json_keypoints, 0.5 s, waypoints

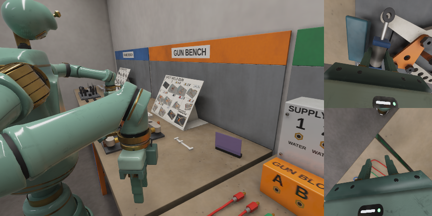R 271 -450 981, 0 0 -100, 56 83 0, 39. L 406 369 947, 0 0 -100, -1 -100 0, 33. Base. Camera 167 -782 1287, 44 84 -30, 88 -48 -6
{"right": {"points": [271.1, -449.8, 1101.4, 254.8, -474.2, 981.4, 287.4, -425.4, 981.5]}, "left": {"points": [406.0, 368.6, 1067.0, 406.0, 342.0, 947.0, 406.5, 395.4, 947.1]}, "base": [0.0, 0.0, 0.000]}

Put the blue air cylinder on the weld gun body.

{"right": {"points": [270.8, -449.9, 1101.5, 254.5, -474.4, 981.5, 287.2, -425.5, 981.5]}, "left": {"points": [404.4, 366.7, 1063.9, 404.5, 356.7, 943.9, 404.7, 376.8, 943.9]}, "base": [0.0, -0.1, 0.000]}
